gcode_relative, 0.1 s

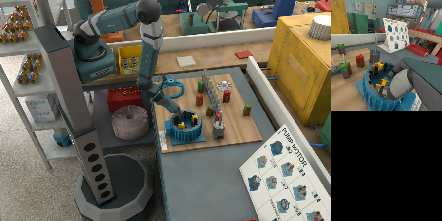R 336 -322 110, 50 2 -86, 4 -100 0, 8, tips 16 30 124, 16 60 125, 6 45 63. Base. Camera -249 -1209 1113, 36 64 -68, 85 -52 -4

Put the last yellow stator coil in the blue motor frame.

G91 G1 X0.0 Y0.0 Z0.0 A0.0 B0.0 C0.0 S8.4
M100 (thumb) 0.0 -6.3 1.1
M100 (index) -0.7 6.1 1.5
